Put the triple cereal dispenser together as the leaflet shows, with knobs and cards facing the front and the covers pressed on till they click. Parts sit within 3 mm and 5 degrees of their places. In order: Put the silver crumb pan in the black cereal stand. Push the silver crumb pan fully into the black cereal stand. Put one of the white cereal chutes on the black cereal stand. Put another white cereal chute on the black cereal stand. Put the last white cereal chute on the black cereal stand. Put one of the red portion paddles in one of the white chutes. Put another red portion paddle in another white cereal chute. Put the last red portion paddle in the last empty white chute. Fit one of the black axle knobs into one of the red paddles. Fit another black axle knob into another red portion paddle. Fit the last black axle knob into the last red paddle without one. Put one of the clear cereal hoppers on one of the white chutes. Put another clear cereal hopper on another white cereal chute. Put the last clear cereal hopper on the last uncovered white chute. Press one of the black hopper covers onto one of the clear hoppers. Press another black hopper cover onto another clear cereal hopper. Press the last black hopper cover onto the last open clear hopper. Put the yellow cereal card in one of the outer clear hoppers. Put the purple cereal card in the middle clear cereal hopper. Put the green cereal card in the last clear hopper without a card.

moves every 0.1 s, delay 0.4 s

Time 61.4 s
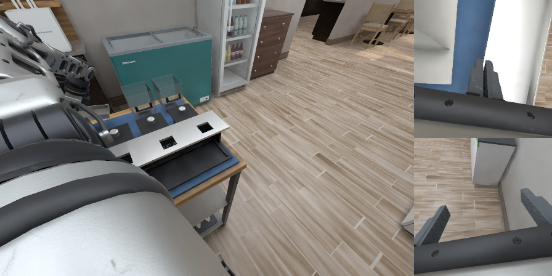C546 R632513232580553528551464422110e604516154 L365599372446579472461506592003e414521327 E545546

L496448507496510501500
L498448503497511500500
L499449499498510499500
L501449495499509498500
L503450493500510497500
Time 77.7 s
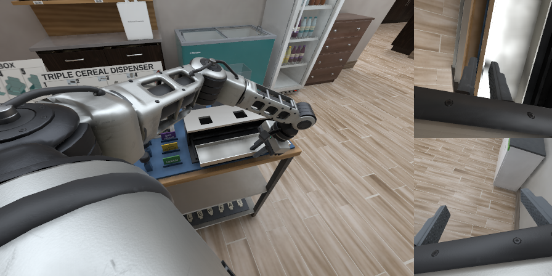C546 R632513232580553528551464422110e604516154 L546618344464591518480474594020e500541335 E545546

L493498502513503493500
L493498505510502494500
L493499510507502497500
L493499515504501499500
L494500516
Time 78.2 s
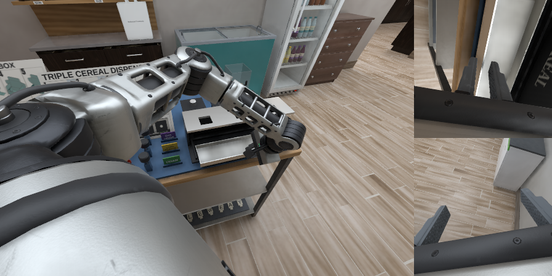C546 R632513232580553528551464422110e604516154 L541617344480586547481450584020e492538340 E545546

L495500515501500500500e495496502
L497500512
L498500509
L498500506
L499500504
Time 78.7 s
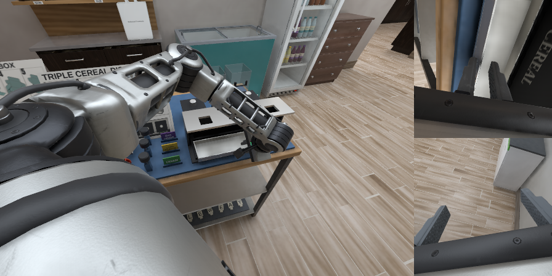C546 R632513232580553528551464422110e604516154 L538616349485582555480443580020e487537342 E545546

hold
L500500501
hold
hold
L500497499
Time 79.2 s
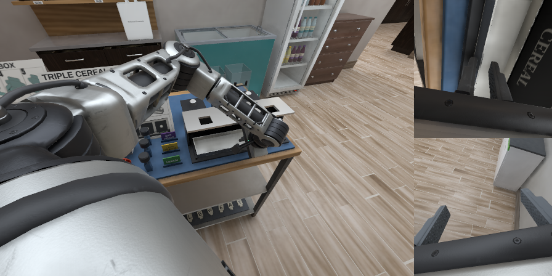C546 R632513232580553528551464422110e604516154 L537616354485582555480443579020e485536342 E545546

L501494496
L502489492
L503483488
L502478484498500500500
L499474480496500499500
L490475476493500498500
L481478473489500498540e477485505
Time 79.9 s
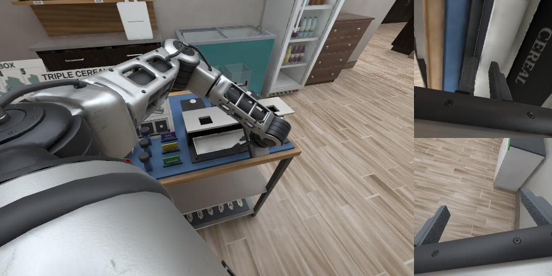C546 R632513232580553528551464422110e604516154 L537614353485582555480443579020e485535342 E545546

L471482472485499497540
L462486472482499497540
L456489475482500497522
L454491479482500497500
L452492482483500498500
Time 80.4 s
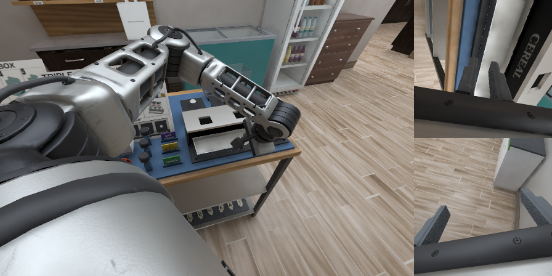C546 R632513232580553528551464422110e604516154 L533600340488588546479452585021e479528344 E545546

L450492485484500498500
L449492488486500498500
L449493491487500499500
L449494494488500499500
L448494496490500500500
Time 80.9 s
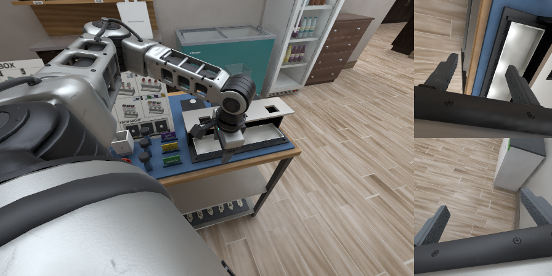C546 R632513232580553528551464422110e604516154 L510594328493599515477484596074e447527344 E545546

L448495498492500501500
L448496500492500501500e460513450
L448496502494501501500e466513449
L448497504495501501500e474509452
L447498506496500502500e481500457
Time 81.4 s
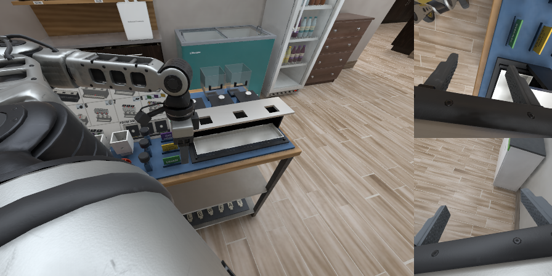C546 R632513232580553528551464422110e604516154 L481590324496600492477507597074e412530325 E545546

L447498508498500503500e485489461
L447498510499500504500e489483467
L448499512500500504500e493479472
L448500514502500504500e496481477
L448500516503500504500
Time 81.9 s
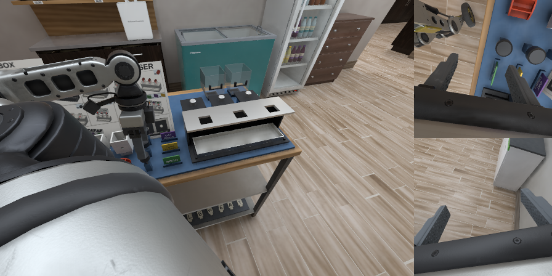C546 R632512232580553528551464422110e604516154 L452587325495598481478518596074e394534298 E545546

L450500518505500504500
L452502521506500505500
L457506523506500505500e500500498
L463509524506500505500e500505503
L474512521506500504500
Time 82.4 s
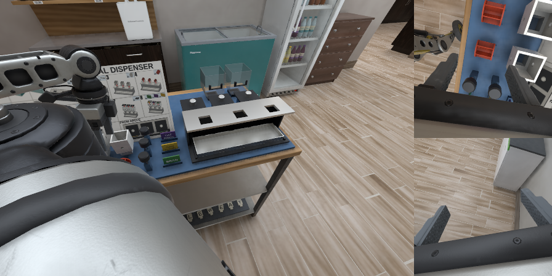C546 R632512232580553528551464422110e604516154 L426586331490598482477516596074e390526282 E545546

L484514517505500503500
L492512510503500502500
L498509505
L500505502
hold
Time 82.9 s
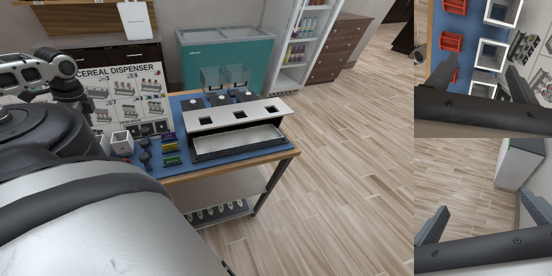C546 R632513232580553528551464422110e604516154 L402591344482598493476503597074e390527281 E545546

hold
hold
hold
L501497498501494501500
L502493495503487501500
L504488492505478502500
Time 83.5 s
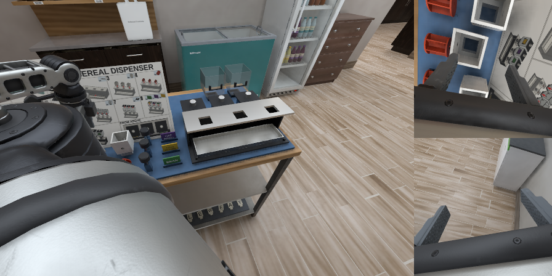C546 R632513232580553528551464422110e604516154 L400595347480598495476500597074e390527282 E545546

L505484490506469503500e499501491
L506481488508460503500e499505490
L508480488510455504500
L509480490510453504500
L509482494510452504500
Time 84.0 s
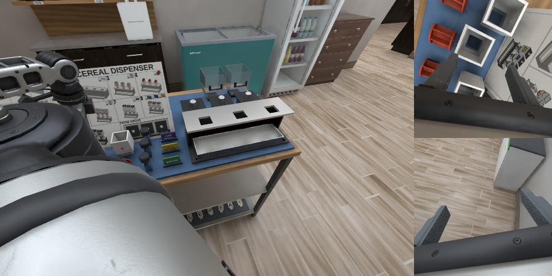C546 R632513232580553528551464422110e604516154 L401592345479598496458495590074e389526280 E545546

L508488501511452504500e501490506
L508494506512452505500e501491510
L505502510512452505500e502501516
L500509514512453504500e501505514
L495514512512453504500e501505511
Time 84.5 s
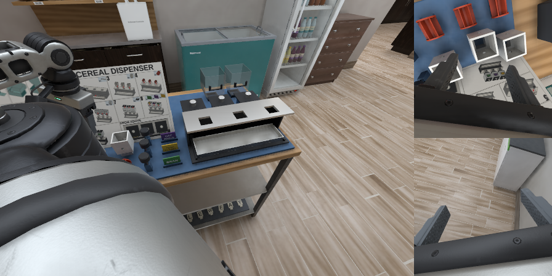C546 R632513232580553528551464422110e604516154 L405580340476597495404477517074e389527277 E545546

L492516508513453505500e500508506
L488514501514453505500
L486513495514454504500
L486511490513457504500
L487510488511461504500e498507487
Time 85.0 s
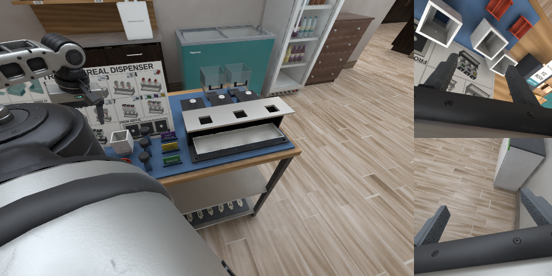C546 R632513232580553528551464422110e604516154 L406582345473596494426475437074e390526283 E545546

L490510489509470503500e499509487
L494510491506480502500
L497509495503489501500
L499508498501496501500
hold
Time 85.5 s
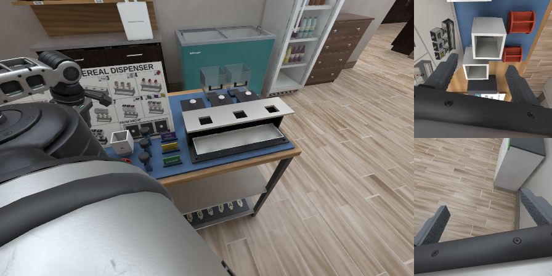C546 R632513232580553528551464422110e604515154 L399590342470595493507495400074e389529279 E545546

L500501500
hold
hold
L500502500
L501505500
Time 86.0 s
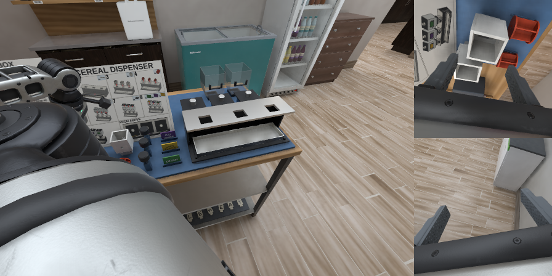C546 R632512232580553528551464422110e604515154 L397593340470595493521500402074e389530277 E545546

L501508500501500500500
L501512500
L500516499
L500519500
L500519500
L500516500e501507503
L500512500
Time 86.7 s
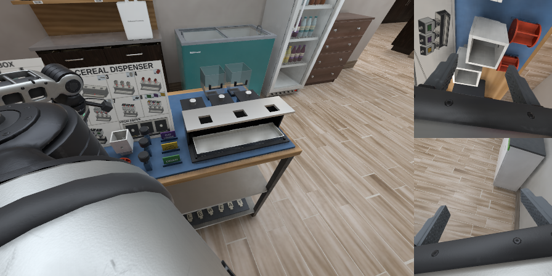C546 R632512232580553528551464422110e604515154 L397596340469595494521500402074e389531277 E545546

L500508500
hold
hold
L500500500500500499473
hold
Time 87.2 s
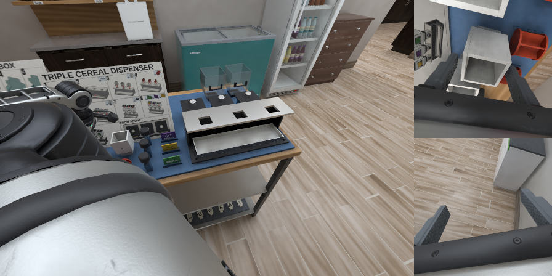C546 R632513232580553528551464422110e604516154 L398607340470595494521500402074e389534279 E545546

hold
hold
hold
hold
L500497500
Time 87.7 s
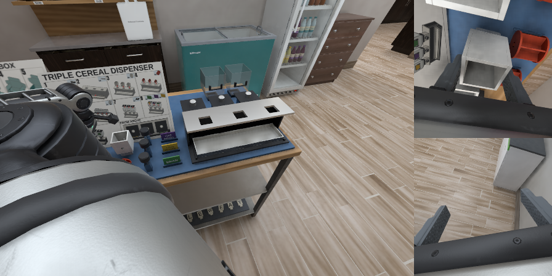C546 R632513232580553528551464422110e604516154 L398608340470595494521500402058e389535279 E545546

L500492500
L501485499500501500500
L503479498
L507473495499502499500
L512468491499505497500e500495490
L519464488498510495500e499496485
L525463487497515494500e499494488
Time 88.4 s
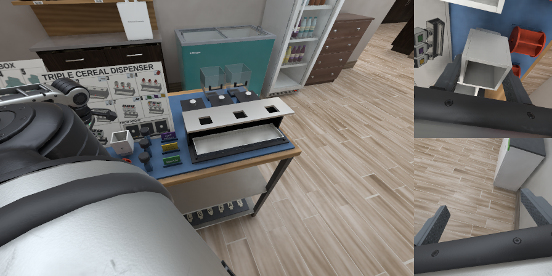C546 R632513232580553528551464422110e604516154 L398603339470595494520500402058e389533278 E545546

L531464489497519493500e500484493
L536466492497523492500e501484501
L541470496497525491500
L544473499497526491500e501491516
L546476503498527492500e502488523
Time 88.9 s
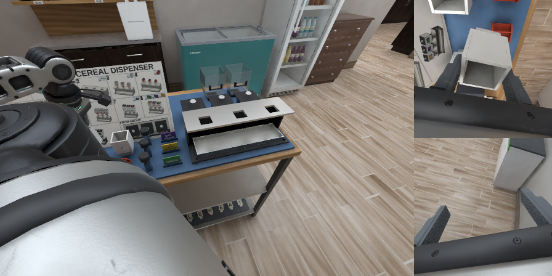C546 R632513232580553528551464422110e604516154 L408584334477597496501496400058e389530272 E545546

L548479506499527493500e503494531
L549482508499526493500e505491535
L550484510500526493500e507492538
L551487512501526493500e511501544
L550489514502527493500e515507547
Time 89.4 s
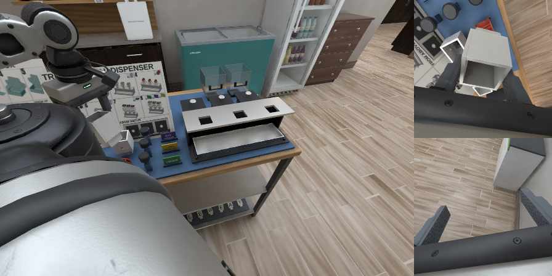C546 R632513232580553528551464422110e604516154 L429570332490599499458495409058e389523277 E545546

L550491515502527494500
L550492516503526494500
L550493516503526495500
L549494517504526495500
L549496518505525496500
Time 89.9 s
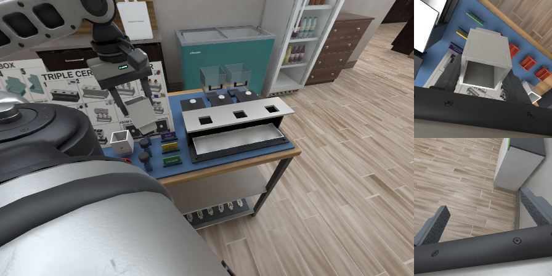C546 R632513232580553528551464422110e604516154 L459561338503600502416504446058e395522300 E545546

L549497518505525496500
L549498518505526496500
L548499519506526496500e538507528
L548500519507525497500e539505525
L548501519507525497500e540504521
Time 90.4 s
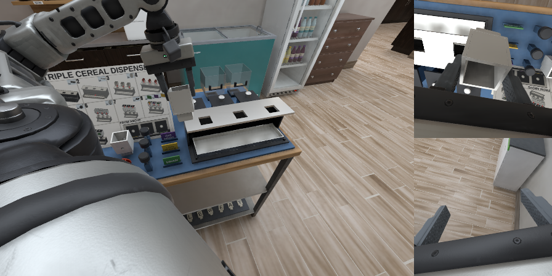C546 R632513232580553528551464422110e604516154 L487558347514599504401514494058e412527325 E545546

L548502520507526497500e539504517
L548503521507525498500
L547504520508525498500
L548505520508525498500
L547505521509525499500
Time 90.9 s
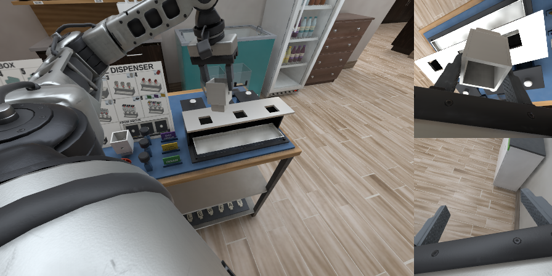C546 R632513232580553528551464422110e604516154 L514557357522597506412518544058e434530340 E545546

L547507521509525499500
L546509520508523499500
L545510518508521499500
L541512516507517500500
L535514514505512501500
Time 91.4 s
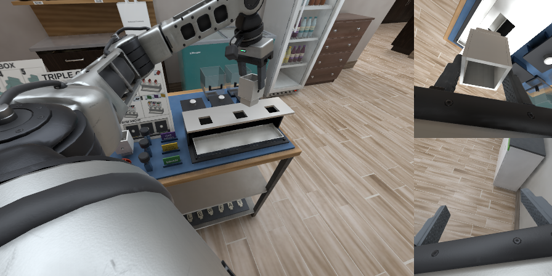C546 R632513232580553528551464422110e604516154 L541560368528596507445510583058e458533346 E545546

L526514510503506501500
L516513507501502500500
L507511504
L502508502
L500504501501500500500
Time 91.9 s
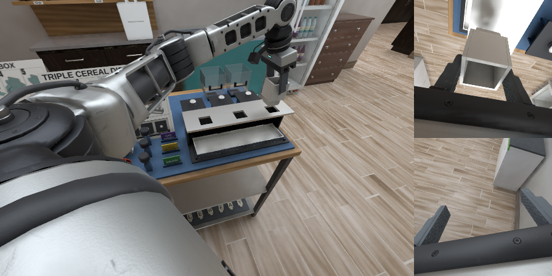C546 R632513232580553528551464422110e604516154 L563567375530595507473501596058e482533343 E545546

hold
L499499500500500500500
hold
hold
hold
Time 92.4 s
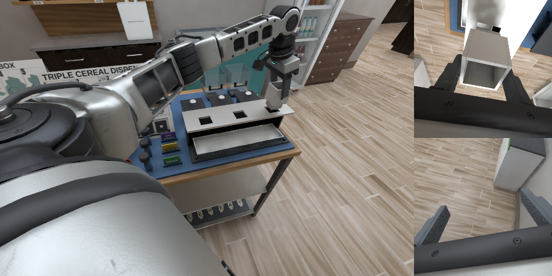C546 R632513232580553528551464422110e604516154 L567572377530595508476499597058e488535342 E545546

hold
L500500501
L500501501
L501502500
L500503500500500501500
L500504500
L500505500
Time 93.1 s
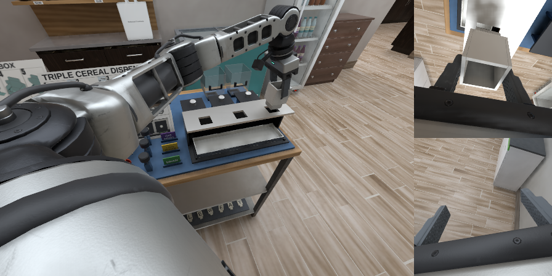C546 R632513232580553528551464422110e604516154 L567572377530595508475500597058e487534342 E545546

L500507500
L500507500
L500506500
L500503500
L500502500
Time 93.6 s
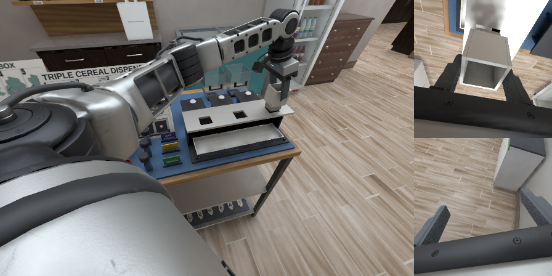C546 R632513232580553528551464422110e604516154 L567574377529595508476500597058e488535341 E545546

hold
hold
hold
L499501500
L499503500
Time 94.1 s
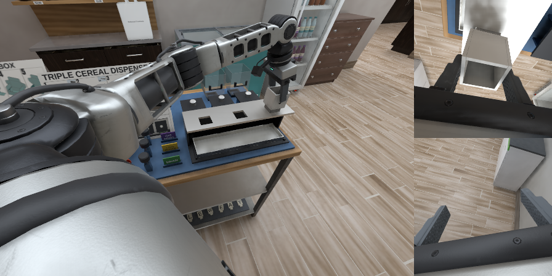C546 R632513232580553528551464422110e604516154 L567577378529595508476500597058e488537341 E545546

L500506500
L500507499499500499500
L500507499
L499506500
L500504500
L500503500
hold
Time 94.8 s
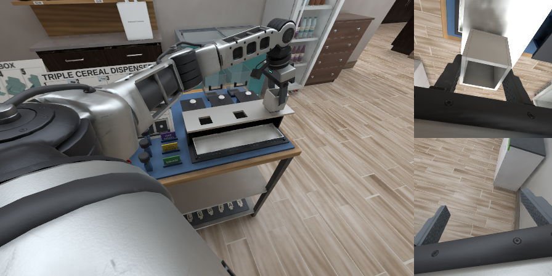C546 R632513232580553528551464422110e604516154 L567579377529595508475500597058e487538341 E545546

hold
hold
L500500500500499500515
hold
hold
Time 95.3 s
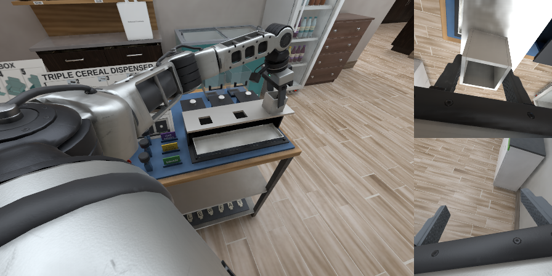C546 R632513232580553528551464422110e604516154 L567581377530595507476501597058e487539341 E545546

hold
L500497500
L500492500
L500483500
L500474500
L499466501500499499500
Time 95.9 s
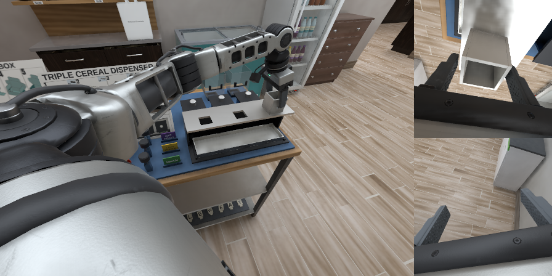C546 R632513232580553528551464422110e604516154 L567581377530595507475501597073e487539341 E545546

L498459503499497499500
L493456505498495497504e497477501
L487457505498492496500
L478462504498490495497
L469469501497489494500
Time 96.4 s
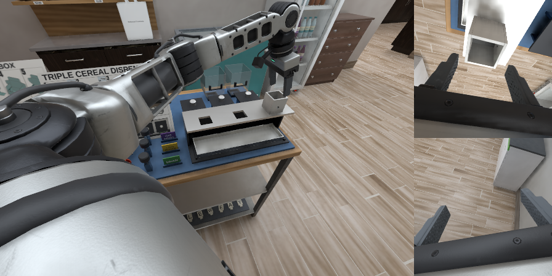C546 R632513232580553528551464422110e604516154 L567570378531595508474501597073e487534342 E545546

L461477497496488495500
L456486493495488495500
L453494490495489495500
L451500488494489496500
L450504486494489497500e445506493
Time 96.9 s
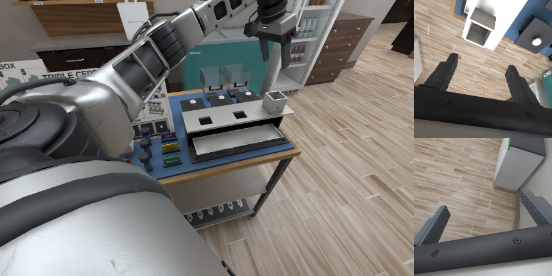C546 R632513232580553528551464422110e604516154 L555547380538592509457509590074e478527344 E545546

L451507486494489497500e444502488
L452509485493489497500
L452511485493490498500
L452512485493490498500
L452513484492489498500
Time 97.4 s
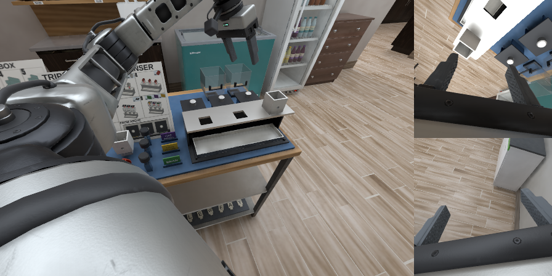C546 R632513232580553528551464422110e604516154 L531545374543590510441519578074e449530344 E545546

L452513484492489499500
L452514485493490500500
L452515485492489501500
L453515484492489501500
L453516484492489501500
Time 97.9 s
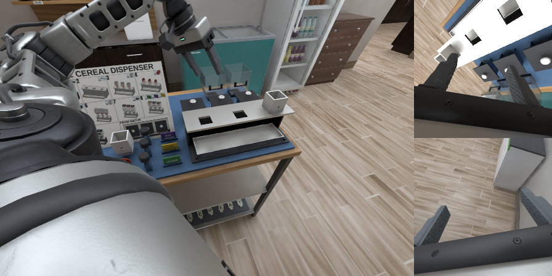C546 R632513232580553528551464422110e604516154 L501551366545589507426533559074e420529332 E545546

L452516485492489502500e478492460
L452517485492489503500e483492462
L453517485492489503500e487491464
L453517485492489504500e490493467
L453517485492489504500
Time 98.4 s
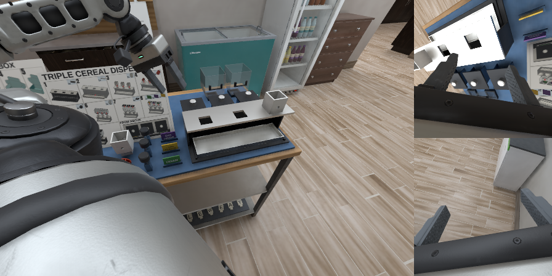C546 R632513232580553528551464422110e604516154 L477559358543590504416538539074e400520309 E545546

L452518485492489505500
L452518485491489506500
L452518486491489506500
L452518486492488507500
L451518486493489507500
